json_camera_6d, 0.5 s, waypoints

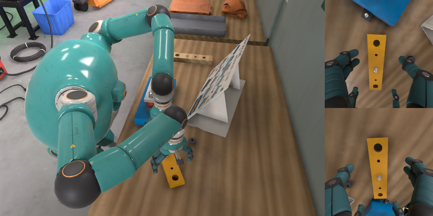R 36 194 814, 1 70 71, -96 21 -20, 115, tips 0 -67 146, 12 66 146, -12 65 146. L 3 89 902, 1 70 71, 96 -21 19, 89, tips 0 54 146, 12 -53 147, -12 -52 147. Base. Camera 784, -1 -70 -71
{"right": {"position": [0.036, 0.194, 0.814], "rotation": [0.297, 0.679, -0.672, -0.955, 0.214, -0.205], "gripper": 0.115, "thumb": [0.000, -0.067, 0.146], "index": [0.012, 0.066, 0.146], "middle": [-0.012, 0.065, 0.146]}, "left": {"position": [0.003, 0.089, 0.902], "rotation": [-0.278, -0.681, 0.677, 0.960, -0.208, 0.186], "gripper": 0.089, "thumb": [0.000, 0.054, 0.146], "index": [0.012, -0.053, 0.147], "middle": [-0.012, -0.052, 0.147]}, "base": [0.000, 0.000, 0.000]}

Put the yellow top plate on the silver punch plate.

{"right": {"position": [0.036, 0.194, 0.814], "rotation": [0.296, 0.679, -0.672, -0.955, 0.215, -0.204], "gripper": 0.115, "thumb": [0.000, -0.067, 0.146], "index": [0.012, 0.066, 0.146], "middle": [-0.012, 0.065, 0.146]}, "left": {"position": [-0.001, 0.104, 0.903], "rotation": [-0.283, -0.678, 0.679, 0.959, -0.209, 0.191], "gripper": 0.089, "thumb": [0.000, 0.054, 0.146], "index": [0.012, -0.053, 0.147], "middle": [-0.012, -0.053, 0.147]}, "base": [0.000, 0.000, 0.000]}
